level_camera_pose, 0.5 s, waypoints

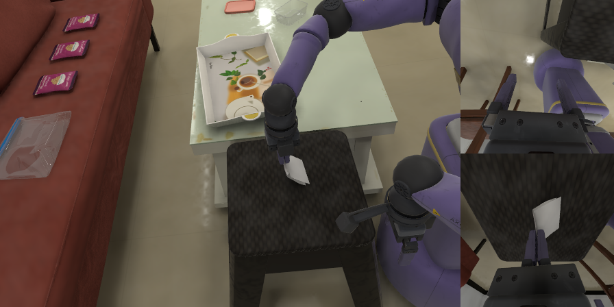R 14 699 586, 0 100 0, 99 0 14, 2. L 191 652 337, 0 100 0, -2 0 100, 68. Camera 826, -12 74 66, 99 16 0
R503675396500600500599500514002 L548663334500600500498500600068

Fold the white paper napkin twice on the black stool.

R491682395487599498598513514000
